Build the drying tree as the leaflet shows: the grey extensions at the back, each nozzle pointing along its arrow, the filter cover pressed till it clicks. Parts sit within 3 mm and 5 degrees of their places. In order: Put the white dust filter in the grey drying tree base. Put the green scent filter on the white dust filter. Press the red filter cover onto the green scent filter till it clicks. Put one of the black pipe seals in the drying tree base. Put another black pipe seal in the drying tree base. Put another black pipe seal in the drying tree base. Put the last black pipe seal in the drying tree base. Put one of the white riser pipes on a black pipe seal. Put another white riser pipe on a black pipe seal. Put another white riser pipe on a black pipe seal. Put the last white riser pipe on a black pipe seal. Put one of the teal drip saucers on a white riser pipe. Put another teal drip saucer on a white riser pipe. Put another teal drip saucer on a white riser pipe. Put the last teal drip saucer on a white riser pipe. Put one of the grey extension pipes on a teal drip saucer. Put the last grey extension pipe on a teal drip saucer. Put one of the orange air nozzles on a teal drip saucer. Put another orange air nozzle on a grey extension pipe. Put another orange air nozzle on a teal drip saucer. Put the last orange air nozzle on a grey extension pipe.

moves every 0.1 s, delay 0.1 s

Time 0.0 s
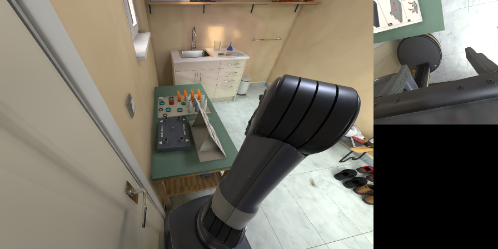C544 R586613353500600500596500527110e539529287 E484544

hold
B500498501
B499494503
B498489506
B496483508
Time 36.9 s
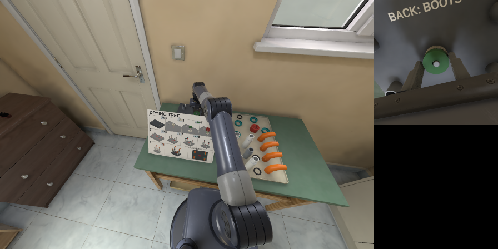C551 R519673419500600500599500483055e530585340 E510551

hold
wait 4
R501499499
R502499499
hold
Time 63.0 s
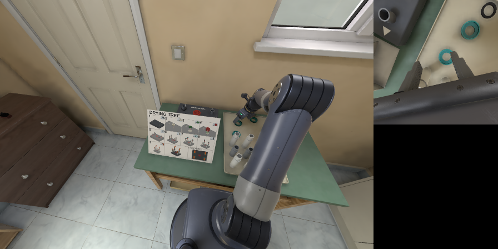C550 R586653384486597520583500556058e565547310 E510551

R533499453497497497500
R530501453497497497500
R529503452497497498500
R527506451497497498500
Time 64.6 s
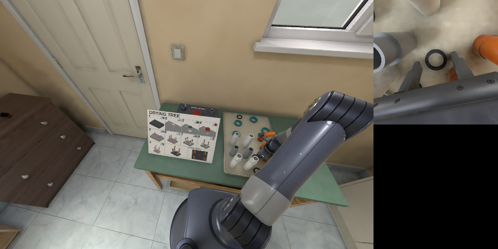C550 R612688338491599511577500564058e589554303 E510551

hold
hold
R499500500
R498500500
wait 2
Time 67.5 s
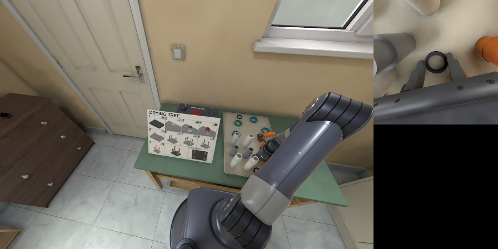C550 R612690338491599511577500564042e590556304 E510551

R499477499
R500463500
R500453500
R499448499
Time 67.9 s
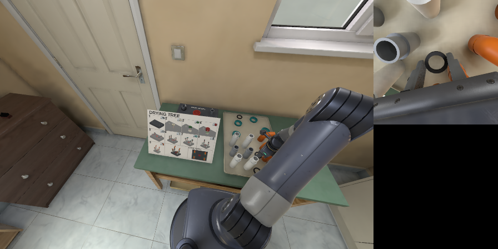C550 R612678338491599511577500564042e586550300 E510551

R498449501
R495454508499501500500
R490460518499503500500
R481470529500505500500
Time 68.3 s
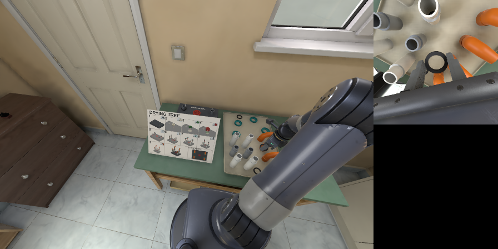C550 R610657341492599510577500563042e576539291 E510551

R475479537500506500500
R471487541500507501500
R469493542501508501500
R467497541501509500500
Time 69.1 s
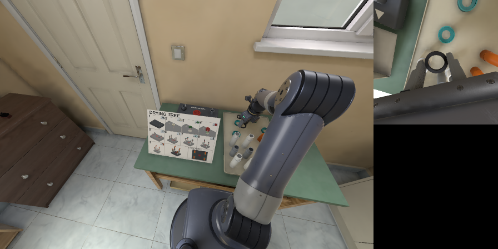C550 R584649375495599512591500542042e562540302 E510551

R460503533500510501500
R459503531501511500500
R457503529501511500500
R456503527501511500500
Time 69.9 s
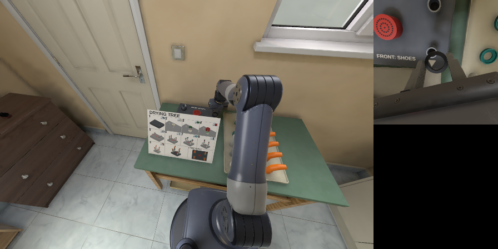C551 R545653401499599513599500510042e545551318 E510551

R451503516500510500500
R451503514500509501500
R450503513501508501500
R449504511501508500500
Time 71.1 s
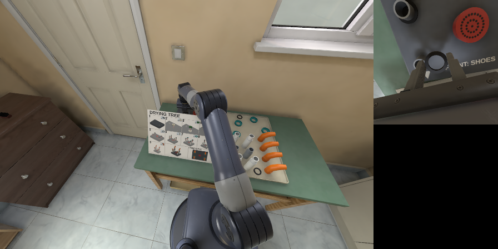C551 R499665413503599514599500483042e519570330 E510551

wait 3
R502499498
hold
hold
R501498499
hold
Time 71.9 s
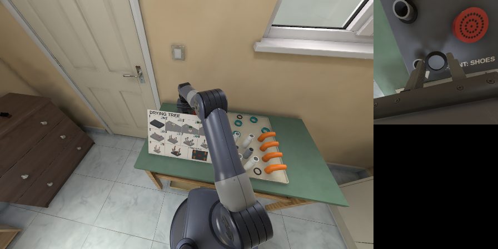C551 R499665412502599514599500483042e519570330 E510551

R497499499
R490501500
R483503500
R480504500
R483505500
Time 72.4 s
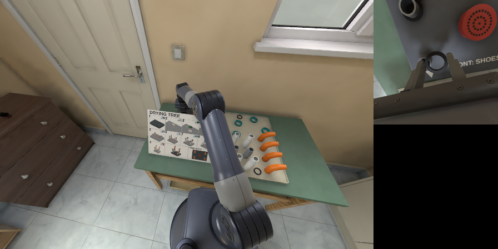C551 R495666413503599514599500483042e517572331 E510551

R488505500
R494504500
R497503499
R500505499
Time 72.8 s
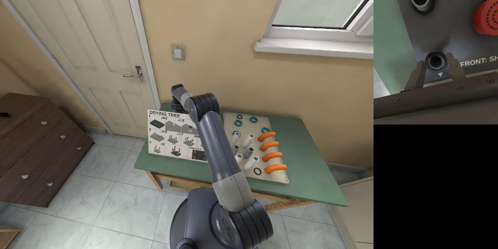C551 R489668413503599514599500483042e514576331 E510551

R501508499
R501511499
R500514499
R500513499
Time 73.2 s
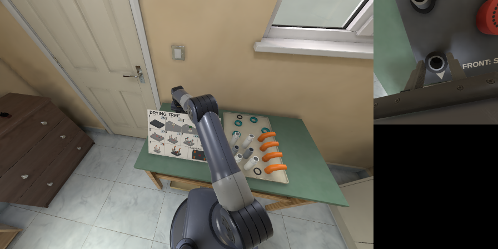C551 R489672413502599514599500483042e514578332 E510551

R501511499
R501507499
hold
hold
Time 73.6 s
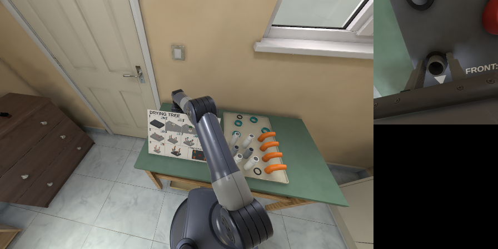C551 R489677413502599514599500483040e513580333 E510551

hold
R501499499500500500516
hold
hold
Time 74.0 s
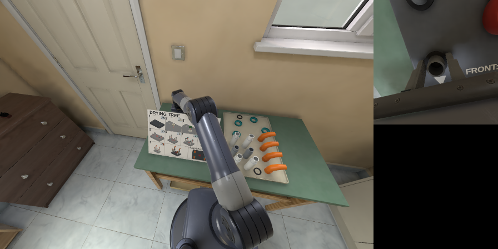C551 R489677413503599514599500483044e513580333 E510551

hold
hold
hold
R500488499
R501475499
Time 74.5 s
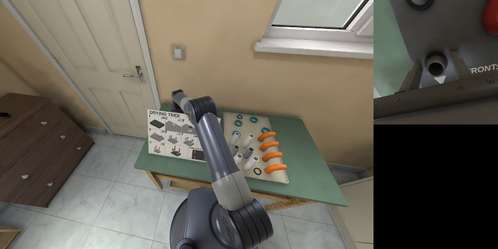C551 R489677413503599513599500483056e513580333 E510551

R503462498
R507456497500500501497
R519456495500498501507
R533463492500495500500
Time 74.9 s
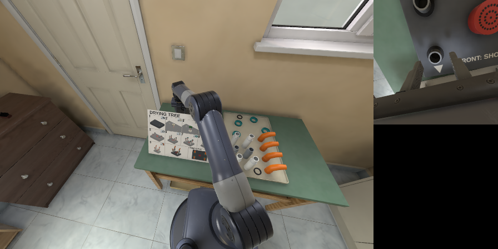C551 R491660413502599514599501484053e515572330 E510551

R543472488500493500500
R547481485500493500500
R551487483500492499500
R550491482500491499500
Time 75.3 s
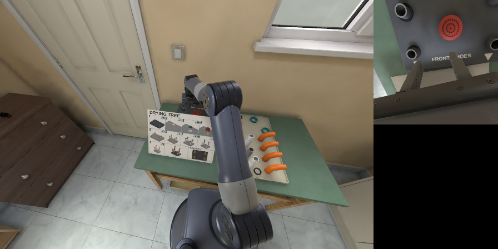C551 R510650408500599515600501494053e525558324 E510551

R550494480500491500500
R550496478500491500500
R550498476500490500500
R548498474500490500500
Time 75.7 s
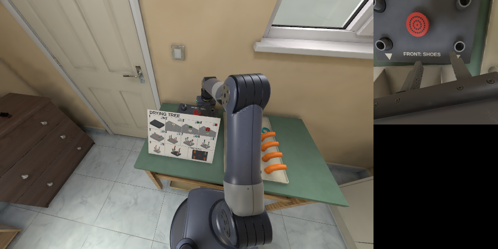C551 R531648399498599515600500508053e536549317 E510551

R547498472500490500500
R546498471500490500500
R545499469501489499500
R543499467500489499500
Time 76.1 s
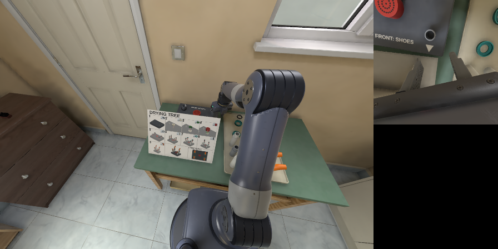C551 R552647387496599515597501524053e546542309 E510551

R541498466500489500500
R541499464500489500500
R540499462500489500500
R537498461500490500500
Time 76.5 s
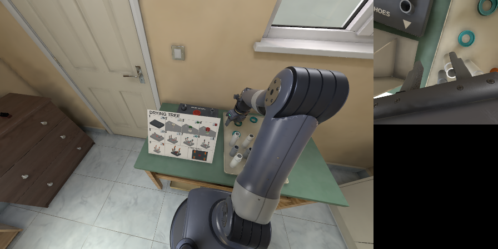C550 R570647372493599515592500540053e554537300 E510551

R535498460500490500500
R534499458500490500500
R533499457500490499500
R531499456500490499500
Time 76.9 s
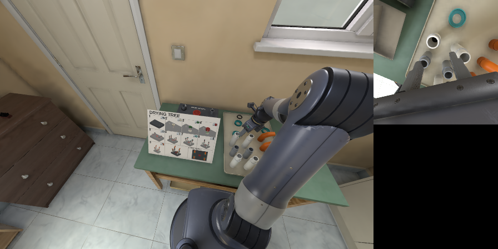C550 R585646354490599514584501554053e559533290 E510551

R530501455500491500500
R528503454500491500500
R526507453499492500500
R524511455499493500500
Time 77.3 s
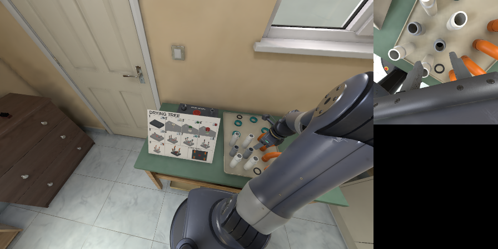C550 R598647334488598514576500565053e563531281 E510551

R521520459500493499500
R517529465500494499500
R510538479
R504546490499499500500
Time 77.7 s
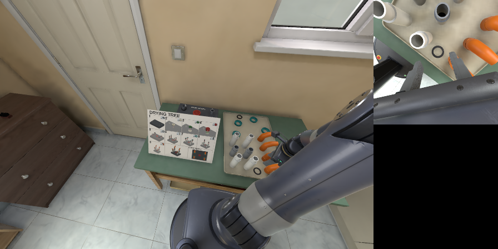C550 R606657317487598513570500572053e570532278 E510551

R501546497
R500543499
R500532500
R500520500
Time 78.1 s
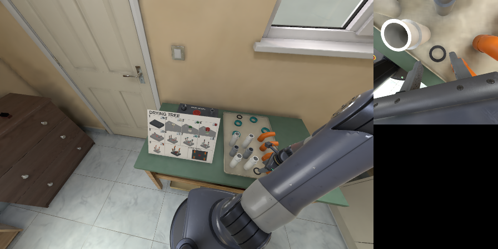C550 R606677316487598512569501572053e584541286 E510551

R500509500
R500503500
hold
hold
hold
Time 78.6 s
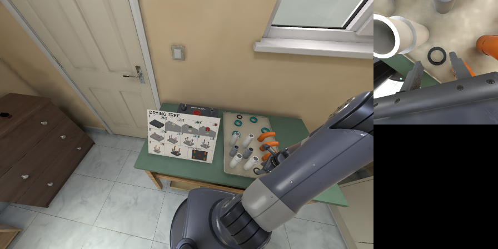C550 R606681316487598512569500572053e587544289 E510551

hold
R499500500
hold
R499500500
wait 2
R500507500500501500500
R501515501
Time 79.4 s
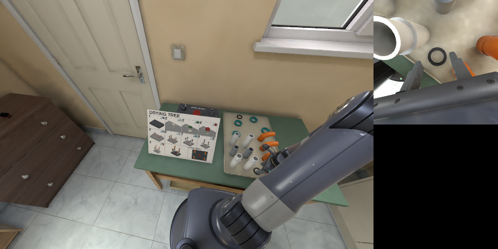C550 R606681316487598512570500572053e587544290 E510551

R500516501500501500500
R500512500
R500507499
R500502499
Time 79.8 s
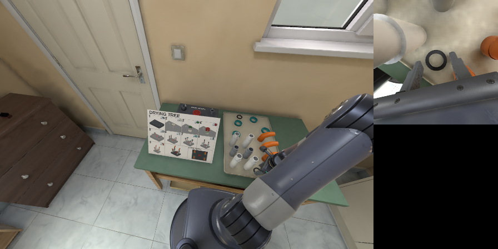C550 R606687316487598512570501571053e591549293 E510551

hold
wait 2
R500502500
R500504500
R499505500
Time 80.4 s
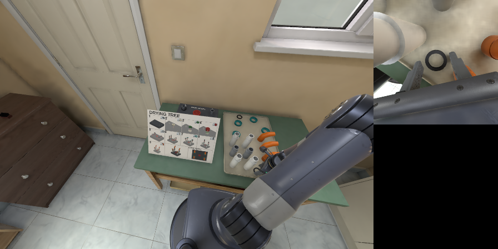C550 R606688316487598512571500571053e592549293 E510551

R499505499
R500504499
hold
R500500500
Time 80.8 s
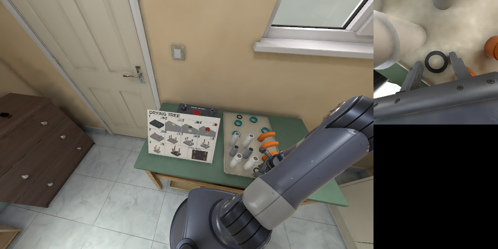C550 R606690316487598512570500571053e593551294 E510551

R500500500500500500483
hold
hold
hold
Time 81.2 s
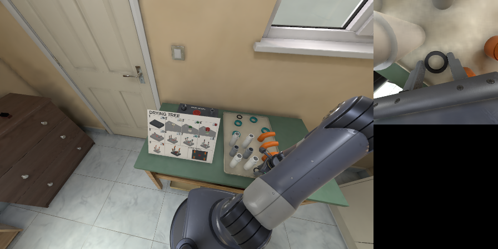C550 R606690316487598512570501571044e593551294 E510551

hold
R500499500500500500493
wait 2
R499489499
R499476499
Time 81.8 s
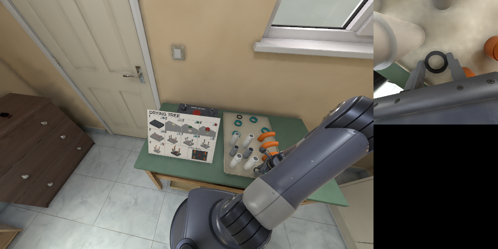C550 R606690316487598512570501571043e593551294 E510551

R499462499
R499452500500500500500
R499448501
R498449504500501500500
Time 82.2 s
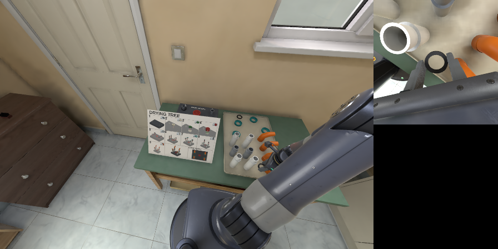C550 R606672317488599512570500571043e583541287 E510551

R494456514500503500500
R489465526500506500500
R484475538500509501500
R481483546500510501500
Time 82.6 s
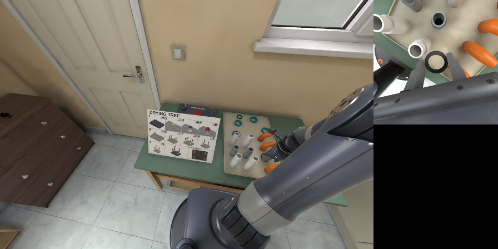C550 R603654325489599513575500566043e569532279 E510551

R480491550501512500500
R479496551501513500500
R479500552501514500500
R480502551501514500500
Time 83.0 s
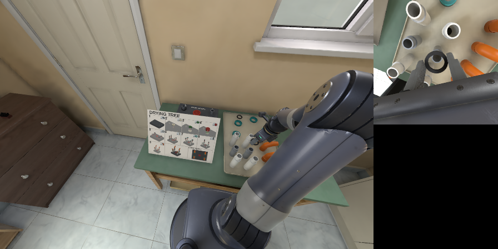C550 R594650347492599514586500551043e565533286 E510551

R480503551501515501500
R480504550501515501500
R479504551501515500500
R479503551501516500500
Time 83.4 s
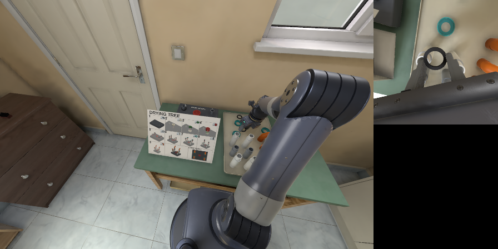C550 R585652369495599516595500530040e562538298 E510551

R480503551501515500500
R480504550501515500500
R480504550500514500500
R480503550500514500500
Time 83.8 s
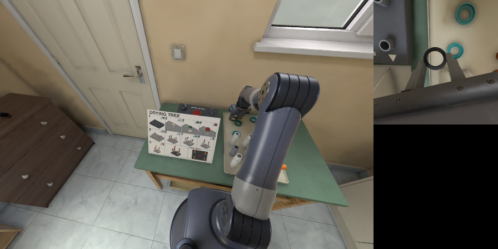C550 R576654391499599517600500508040e559546312 E510551

R480504551501513500500
R480506549501512500500
R482512542501509500500
R486518534501507500500
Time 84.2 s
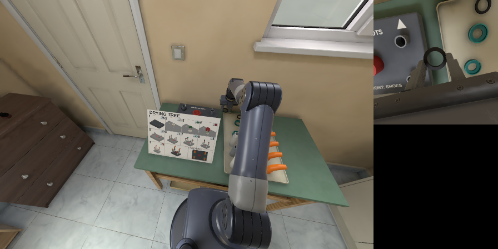C551 R568657413502599516599499489040e554560326 E510551

R492519521501505501500
R496516510
R499509502
hold
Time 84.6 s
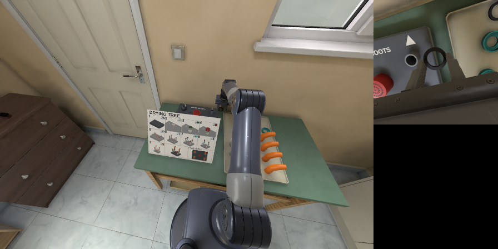C551 R564664422503599517599500483040e552572334 E510551

R501499499
hold
R499499499
R490500501
R481502503
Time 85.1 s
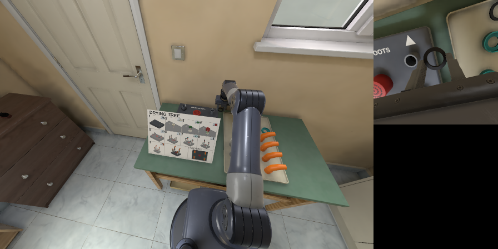C551 R564665422503599517599500483040e552572334 E510551

R475504505
R473505505
R478505504
R486505502
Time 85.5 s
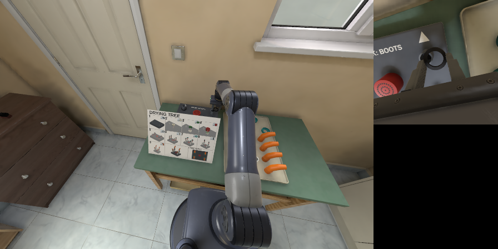C551 R554666424503599517599500483040e547575336 E510551

R494504501
R498504500
R500506499
R501509499
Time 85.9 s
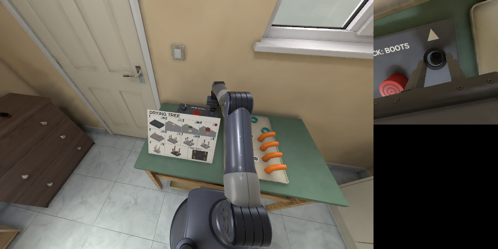C551 R550669425503599517599500483040e545577337 E510551

R501513499
R500517499
R500513499
R500509499
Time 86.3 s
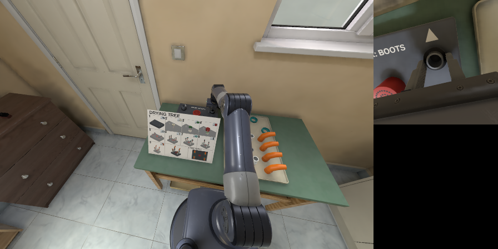C551 R550674425503599517599500483040e545579338 E510551

hold
hold
R500499499
hold
R500499499500500500516
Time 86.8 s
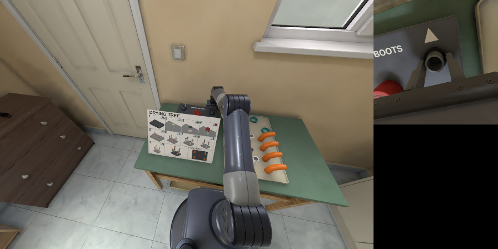C551 R550677425503599517599500483040e545581339 E510551

hold
hold
hold
hold
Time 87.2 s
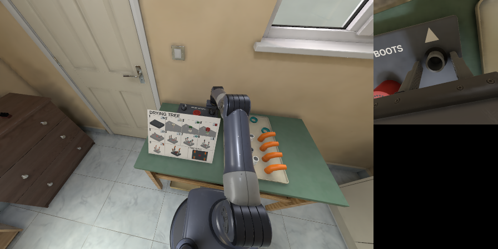C551 R550677425503599517599500483056e545581339 E510551

hold
hold
hold
R501499499
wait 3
R500489499
R501478499
R505471499
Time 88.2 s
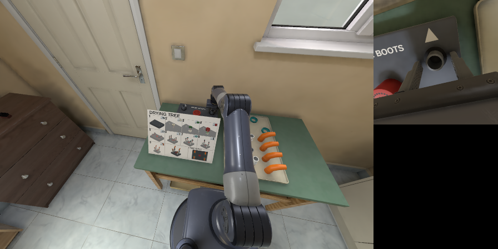C551 R550674425503599517599500483056e545580338 E510551

R511471499501500500505
R520477500502500500500
R529486501502500499500
R538497502503500499497
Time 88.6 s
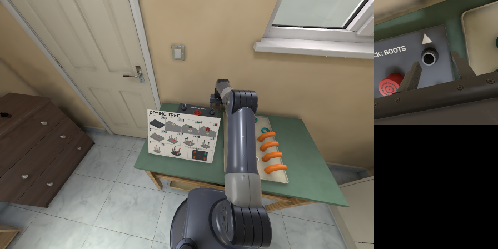C551 R557663425503598519599500483061e548574335 E510551

R544505503504500499500
R548513503505500499500
R548517503506500499500
R548519502506501499500
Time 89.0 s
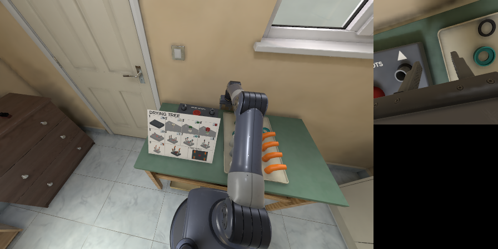C551 R576667426505597525599500483058e556576335 E510551

R547520503506501499500
R548521503506500499500
R548521503505500499500
R542520502504500499500
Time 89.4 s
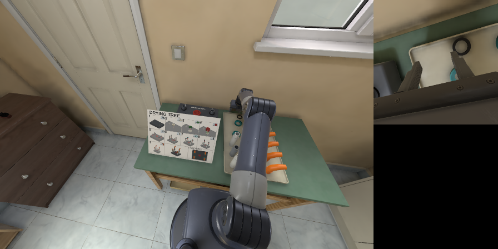C551 R597676428506594533599500483058e567583336 E510551

R535520502504500499500
R523518501
R511514500
R504508500
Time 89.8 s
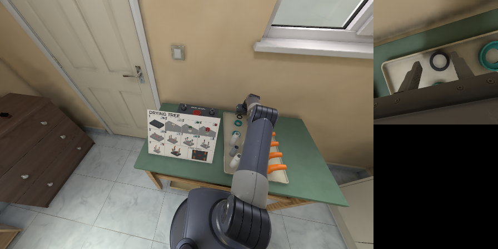C551 R610685429507593536599500483058e576593336 E510551

R501501500501500500500
hold
hold
hold
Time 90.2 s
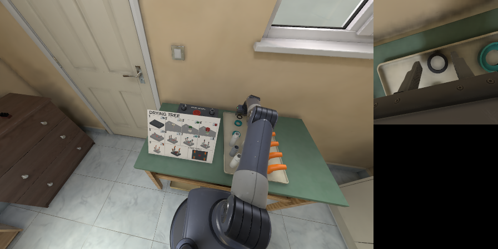C551 R611686429507593537599500483058e576595336 E510551

hold
hold
R499499499
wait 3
R500493499498500500500
R500489499496500501500
R500495498494500501500
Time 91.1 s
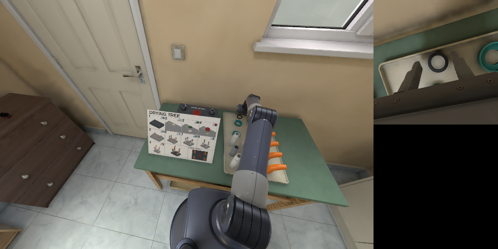C551 R610684429506593535599500483058e576595336 E510551

R500504498493500501500
R499509498494500501500
R500509498496500501500
R500506498
